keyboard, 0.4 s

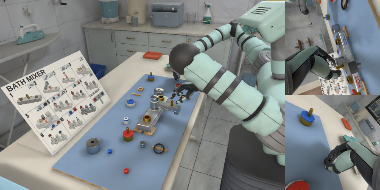R 192 548 1156, 0 100 0, -25 0 97, 17, tips 13 24 104, 20 55 105, 5 54 105. L 129 474 783, -74 61 -29, 41 6 -91, 15, tips 13 -20 104, 12 -59 106, 6 -36 62. Base. Camera 587, -1 50 87, 100 3 0

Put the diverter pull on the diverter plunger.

R> x15 L> a5 r27 s10 i3 l7 x1
